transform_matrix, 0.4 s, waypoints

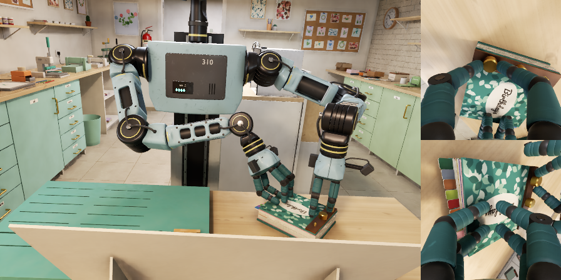R 395 248 53, 39 51 -77, 47 61 64, 7, tips 19 -9 129, 19 14 131, -19 14 131, -19 -9 129. L 429 343 60, 0 0 -100, 90 -43 0, 16, tips 18 15 131, 19 -17 132, -19 -56 131, -19 56 131. Base. Camera 1062 40 441, -94 2 -33, 0 100 4
right matrix: -0.790 0.471 0.392 0.395 0.613 0.606 0.507 0.248 0.001 0.641 -0.768 0.053; gripper: 0.007; thumb: 0.019 -0.009 0.129; index: 0.019 0.014 0.131; middle: -0.019 0.014 0.131; ring: -0.019 -0.009 0.129
left matrix: 0.433 0.901 0.002 0.429 0.901 -0.433 -0.003 0.343 -0.002 0.003 -1.000 0.060; gripper: 0.016; thumb: 0.018 0.015 0.131; index: 0.019 -0.017 0.132; middle: -0.019 -0.056 0.131; ring: -0.019 0.056 0.131
base: 0.000 0.000 0.000

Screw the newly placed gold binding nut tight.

right matrix: -0.789 0.471 0.394 0.396 0.614 0.607 0.504 0.248 -0.002 0.639 -0.769 0.050; gripper: 0.012; thumb: 0.019 -0.015 0.131; ring: -0.019 -0.014 0.130
left matrix: 0.945 0.326 -0.001 0.419 0.326 -0.945 -0.006 0.354 -0.003 0.005 -1.000 0.061; gripper: 0.000; thumb: 0.018 0.010 0.129; index: 0.019 -0.010 0.130
